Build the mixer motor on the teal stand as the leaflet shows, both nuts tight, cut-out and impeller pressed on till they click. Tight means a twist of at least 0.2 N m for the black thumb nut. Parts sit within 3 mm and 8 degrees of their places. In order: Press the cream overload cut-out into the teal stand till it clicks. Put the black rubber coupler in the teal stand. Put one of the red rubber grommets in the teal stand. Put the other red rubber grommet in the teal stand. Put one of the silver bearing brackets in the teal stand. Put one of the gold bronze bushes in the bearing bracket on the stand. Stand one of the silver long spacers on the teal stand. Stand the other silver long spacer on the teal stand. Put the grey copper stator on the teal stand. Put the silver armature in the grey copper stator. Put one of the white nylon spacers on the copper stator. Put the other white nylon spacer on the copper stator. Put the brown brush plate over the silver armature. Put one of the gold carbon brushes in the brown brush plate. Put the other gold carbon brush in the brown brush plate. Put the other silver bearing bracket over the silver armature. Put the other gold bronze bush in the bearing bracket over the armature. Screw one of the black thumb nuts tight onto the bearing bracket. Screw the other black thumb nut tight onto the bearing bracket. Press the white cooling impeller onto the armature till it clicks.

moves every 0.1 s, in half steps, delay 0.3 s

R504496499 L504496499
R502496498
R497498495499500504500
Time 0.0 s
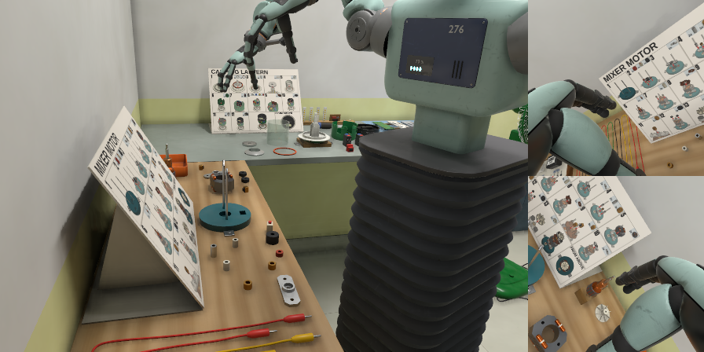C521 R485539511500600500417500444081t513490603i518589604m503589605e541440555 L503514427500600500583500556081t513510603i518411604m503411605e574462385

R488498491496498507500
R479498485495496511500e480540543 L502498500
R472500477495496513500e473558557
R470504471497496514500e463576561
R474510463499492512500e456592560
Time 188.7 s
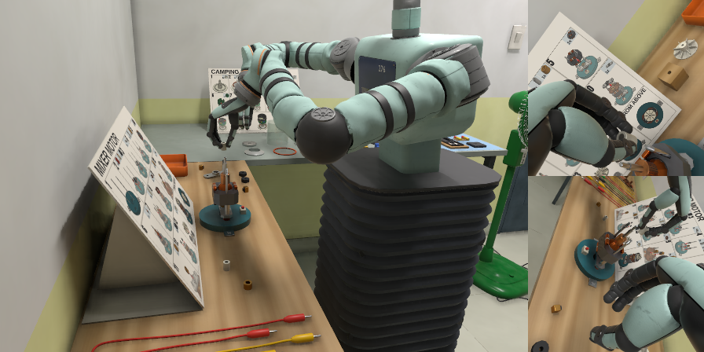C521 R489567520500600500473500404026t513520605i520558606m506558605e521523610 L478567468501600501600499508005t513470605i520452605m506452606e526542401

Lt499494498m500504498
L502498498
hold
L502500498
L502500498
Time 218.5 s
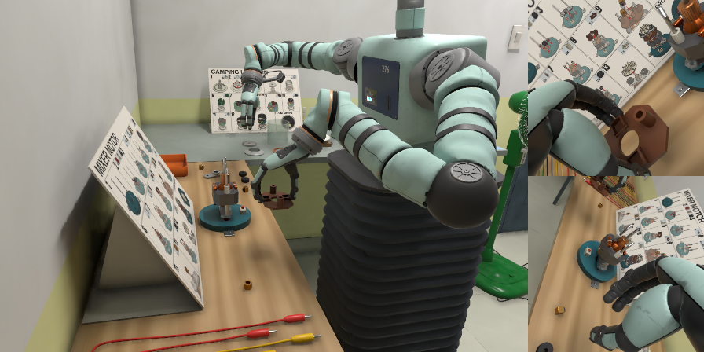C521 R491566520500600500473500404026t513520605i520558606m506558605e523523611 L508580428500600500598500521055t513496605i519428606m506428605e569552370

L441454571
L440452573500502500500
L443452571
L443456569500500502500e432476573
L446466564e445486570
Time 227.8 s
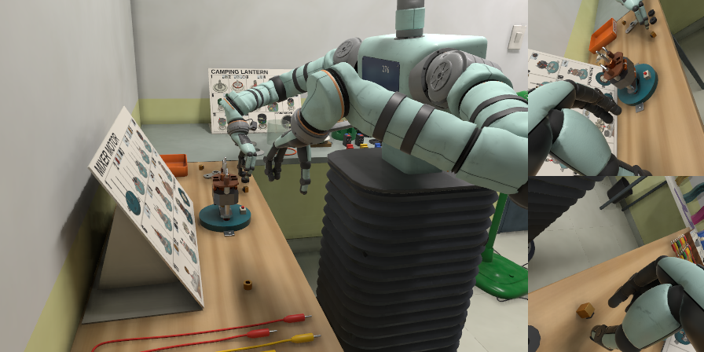C521 R488600507485598491552500414014t513521604i513558605m505537562e514552594 L513567412500600500565500424064t513499605i520422606m505422605e590540361

R508532492t500506499i501495499m500500498
R507526497t500501500i500499500m500500499
R504516501t500504499i500496499
R502506500t500499501i500500501m500500501
Rt500501500i500499500
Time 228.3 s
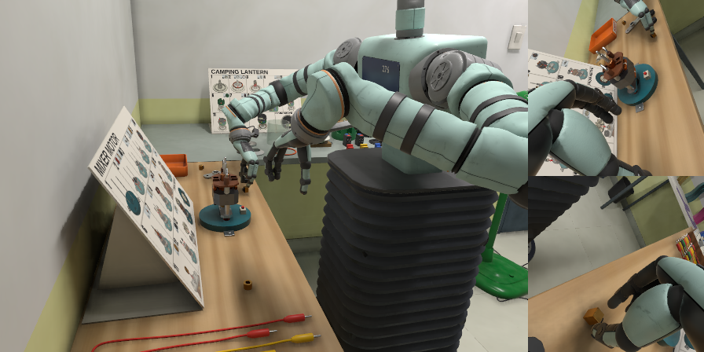C521 R490606505485598491552500414010t513524604i513556605m505536562e515556592 L513567412500600500565500424064t513499605i520422606m505422605e590540361

Rt500503499i500497499m500500498
Rt500502500i500498500m500500501
Rt500503500i500497500m500500501
Ri500498501
Rt499503500i500496500
Rt499503500i500496500
Rt499500500i500499500
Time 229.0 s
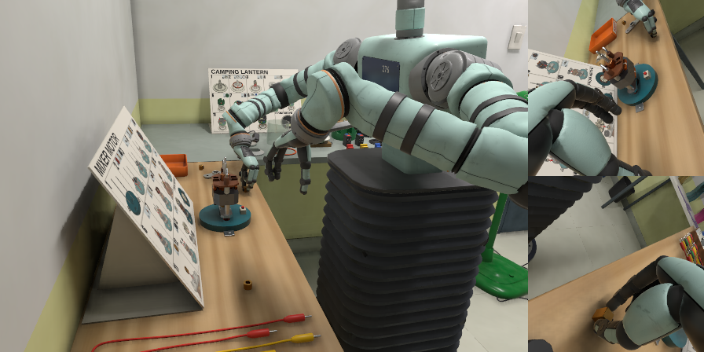C521 R490609505485598491552500414005t513527604i513552605m505536562e516557591 L513567412500600500565500424064t513499605i520422606m505422605e590540361

Rt501504499i501495499m500500499
Ri501495498m500500497
Rt501506498i501494498
Rm500500497
Rm500500497
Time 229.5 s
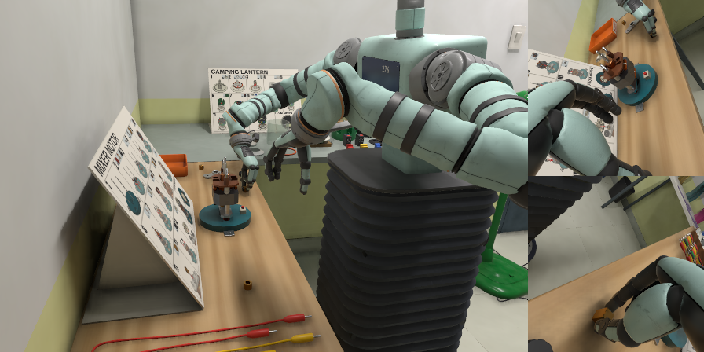C521 R490609505485598491552500414003t512528604i513550606m505536562e516557591 L513567412500600500565500424064t513499605i520422606m505422605e590540361

hold
Rm500500497
hold
R502488500
R502476500
R502458502
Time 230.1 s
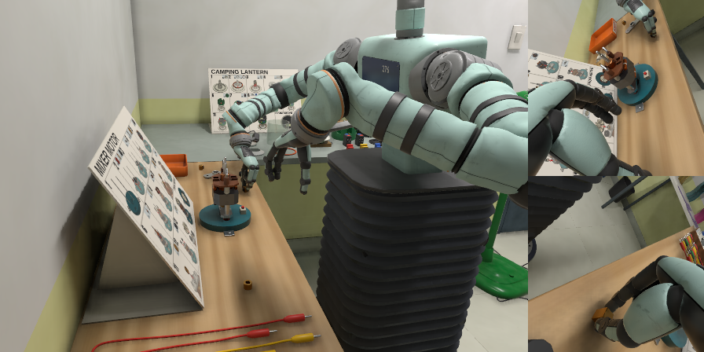C521 R490609505485598491552500414002t513529604i513549605m505537557e516557591 L513567412500600500565500424064t513499605i520422606m505422605e590540361

R502444500
R501438496
R499436485498502498500
R496442464498508498500
R493448443500514500500
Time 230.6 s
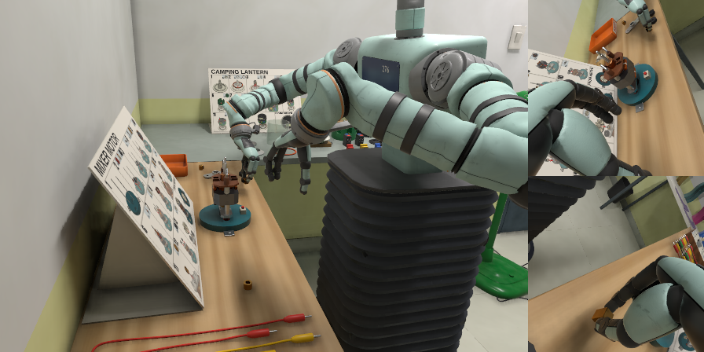C521 R490602505484598491552500414002t513529604i513549605m505537556e514553593 L513567412500600501565500424064t513499605i520422606m505422605e590540361

R491456422500518500500 L502498500
R491462406500520500500
R490462399500522500500
R490462399498524502500
R490466401498522502500
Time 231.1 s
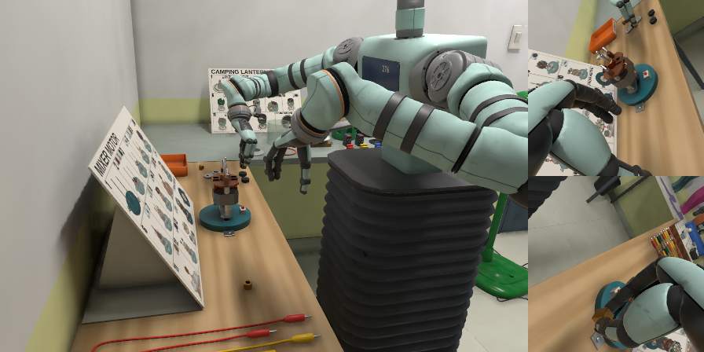C521 R488586492485599493543500410002t513529604i513549605m505537556e506547584 L513567412500600500565500424064t513499605i520422606m505422605e590540361

R491472412498520502500
R496490444498514502500
R499508479
R500508498
hold
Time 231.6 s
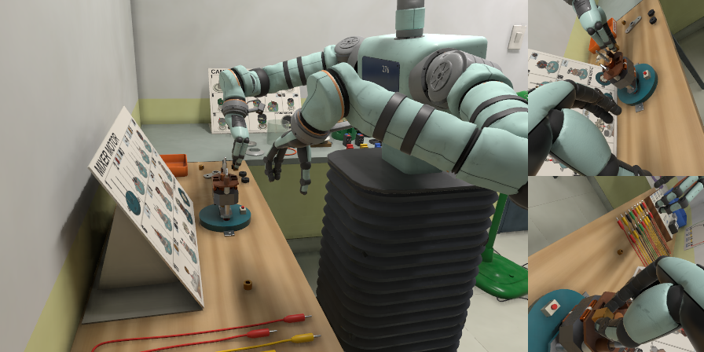C521 R485578465484599496524500403002t513529604i513549605m505537556e496542561 L513567412500600500565500424064t513499605i520422606m505422605e590540361

R502498502
hold
hold
R502498502500502500500
R500500502t502506499
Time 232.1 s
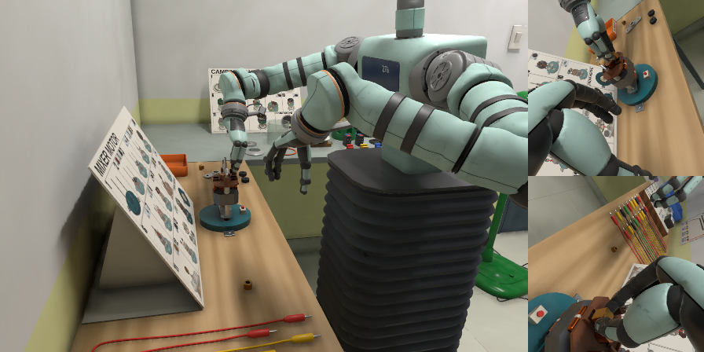C521 R485579462483598496521499402002t513529604i513549605m505537556e496543558 L513567412500600500565500424064t513499605i520422606m505422605e590540361

R500502502500502500500
R502502502
R502504502
R502504500
R502502502
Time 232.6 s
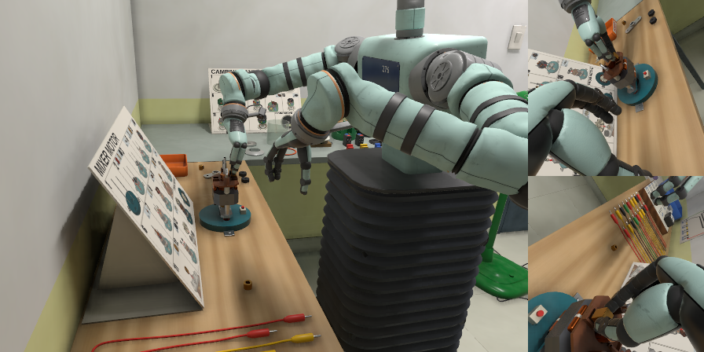C521 R484580462483598496520500402002t513529604i513549605m505537556e496544558 L513567412500600501565500424064t513499605i520422606m505422605e590540361

hold
hold
hold
hold
hold
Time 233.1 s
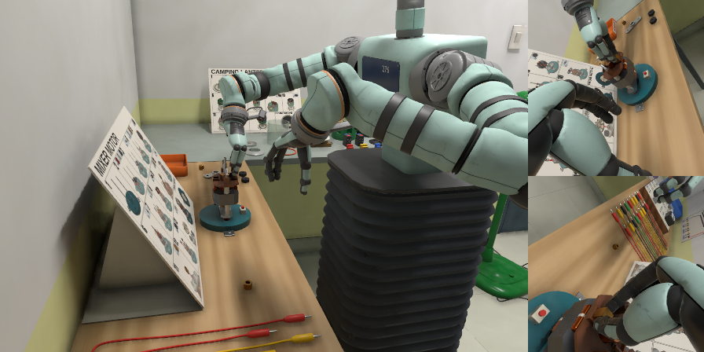C521 R484581462483599496520500402002t514529605i513549605m505537556e496545558 L513567412500600501565500424064t513499605i520422606m505422605e590540361

R502498502
R502500502t499504499i500496499
Rt500501500i500499500
Rt500499500i500501500
Ri500501500
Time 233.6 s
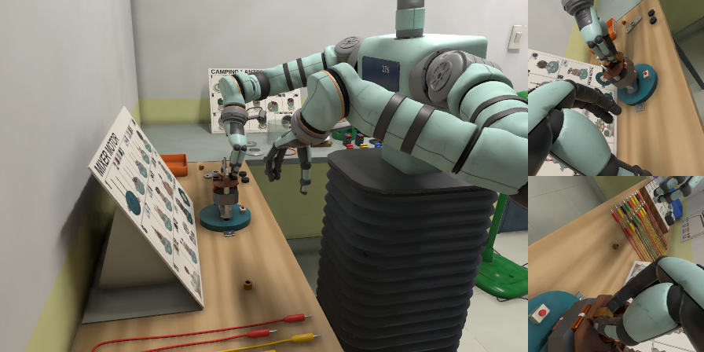C521 R484581462483599496520500402002t514529605i513549605m505537556e496545558 L513567412500600501565500424064t513499605i520422606m505422605e590540361

Rt500498500i500502500
Rt500497500i500502500
Ri500502500
Ri500502500m500500502
hold
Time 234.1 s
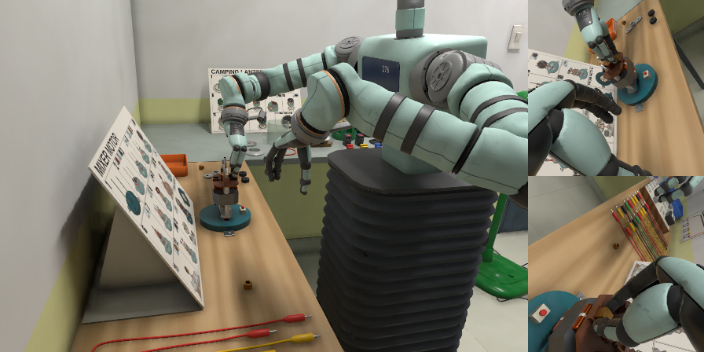C521 R484582462483599496520500402004t514527605i513551606m505537556e496545558 L513567412500600501565500424064t513499605i520422606m505422605e590540361

Rt499500500
R502496502m500500502
R503486503
R503476503m500500502
R502472502m500500502
R502474502
R502484502m500500502
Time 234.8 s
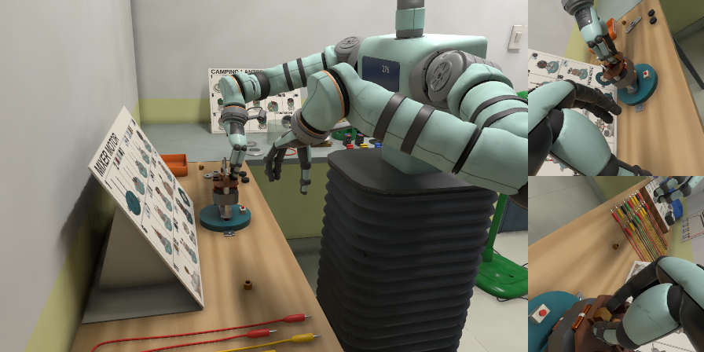C521 R484581462483599496520500402008t513525605i513554606m505536558e496544558 L513567412500600501565500424064t513499605i520422606m505422605e590540361

Rm500500502
hold
hold
R502488525
R501482551t500498500i500502500e506498545
R491488576500500498500t500496500i500504500e512500562
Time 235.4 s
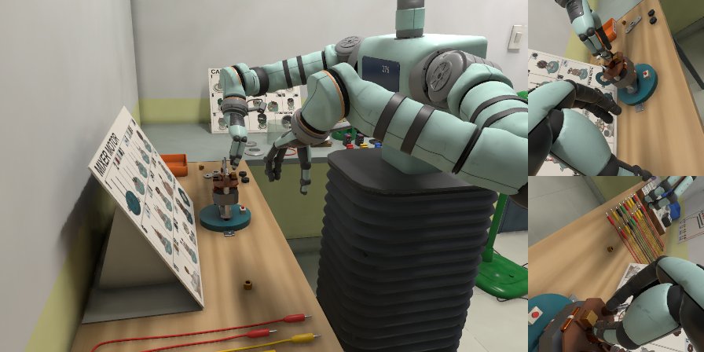C521 R484576462483598496520500402008t513525605i513554606m506536562e495541558 L513567412500600501565500424064t513499605i520422606m505422605e590540361

R480500590501500494500
R468516595502500490500i499503500
R462526596503500488500
R458530595503500488500
R456532593504500491500
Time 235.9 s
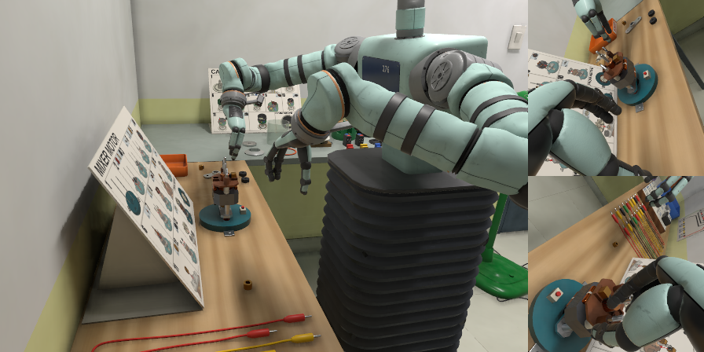C521 R482575477485599496520499402012t513522605i513557606m506536562e498541571 L513567412500600501565501424064t513499605i520422606m505422605e590540361

R458532593504500491500
R458530593503500488500
R458530593503500488500
R458530593504500491500
R458530593504500491500
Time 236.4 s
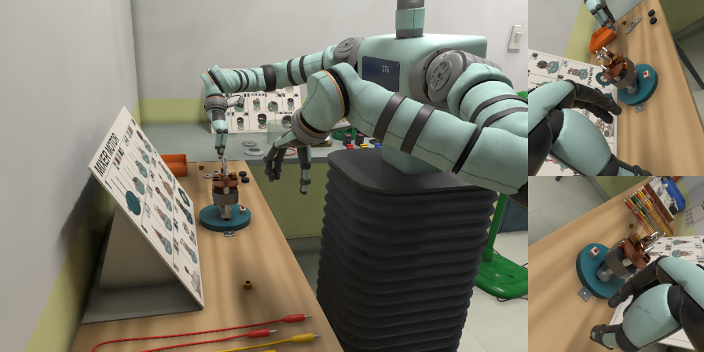C521 R471583503495600498520500402014t513521605i512558606m506536562e505542587 L513567412500600501565501424064t513499605i520422606m505422605e590540361

R459532591504500491500
R459532591504500491500
R461530590504500491500
R465526580504500493500
R468520567504500493500
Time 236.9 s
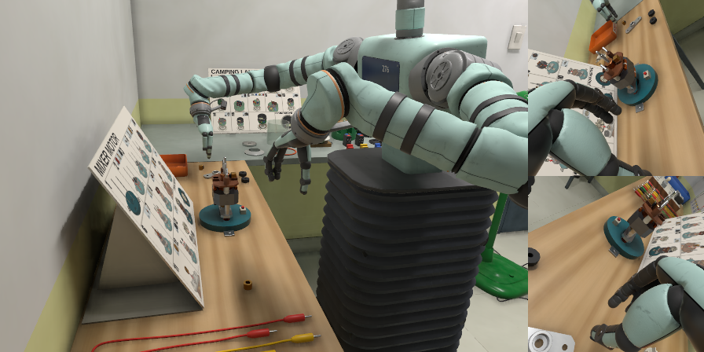C521 R459593529505600500520499402014t513521605i512558606m506536562e509543592 L513567412500600500565500424064t513499605i520422606m505422605e590540361

R477514546
R487508528502500498500
hold
R502496502
hold
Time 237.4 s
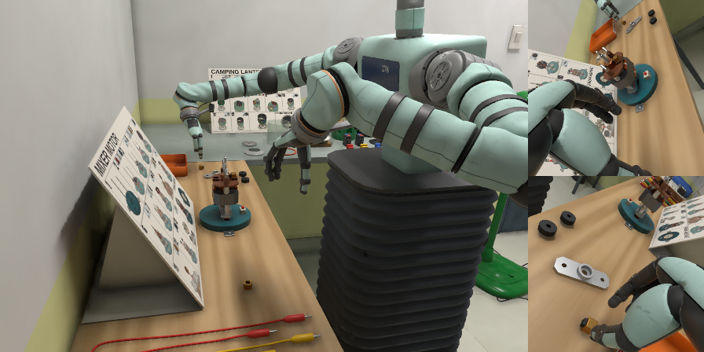C521 R450600549513599502520499402014t513521605i512558606m506536562e506544587 L513567412500600500565500424064t513499605i520422606m505422605e590540361

hold
R503504495500494500500
R507512487500486500500t500503500i500497500
R510522484502482500500t500505499i500495499
R508530483502482500500t500503500i500497500
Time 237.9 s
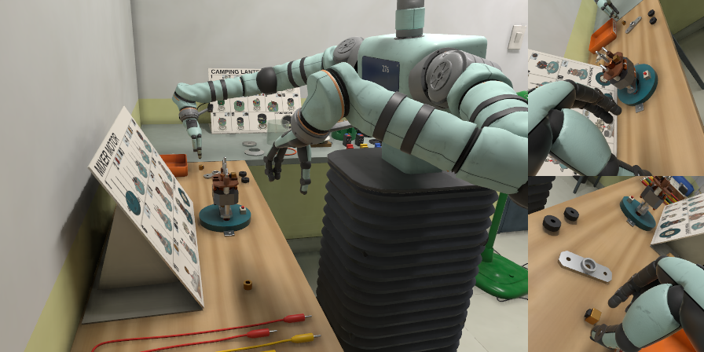C521 R450600551514599502520500402014t513521605i512558606m506536562e506544586 L513567412500600500565500424064t513499605i520422606m505422605e590540361

R507528489500488500500
R505520497
R504510501
hold
R502496500
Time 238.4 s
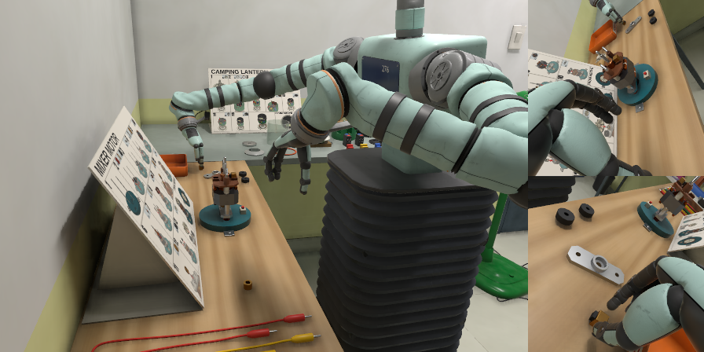C521 R451607547513599504533500406009t513524604i513555605m506536562e503547579 L513567412500600500565500424064t513499605i520422606m505422605e590540361

Rt500503500i501496500
Rt500506500i501494500
Ri501494500
Rt500506500i501494500
Rt500502499i500497499
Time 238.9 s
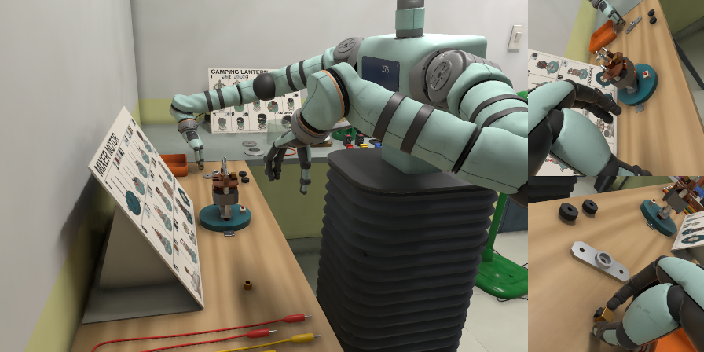C521 R451609547513599505534500406007t513525605i513553606m506536562e503548579 L513567412500600500565500424064t513499605i520422606m505422605e590540361

Rt501506498i501493498m500500499
Rm500500497
Rt501508498i501493498
Rt500507498m500500497
hold
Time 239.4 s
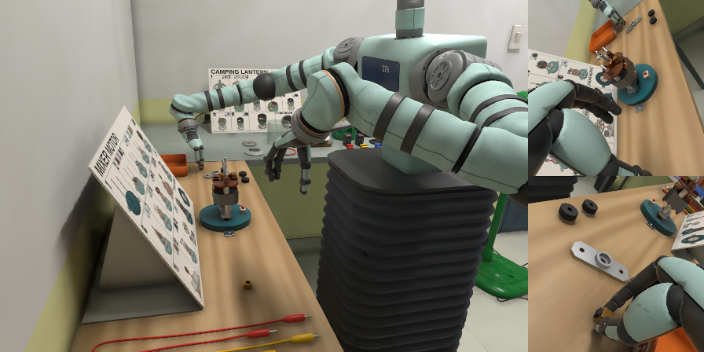C521 R451609547513599505534500406002t513529605i513549606m506536562e503548579 L513567412500600500565500424064t513499605i520422606m505422605e590540361

Rm500500497
R502494500
R502480498
R506464493
R514458466500502500500
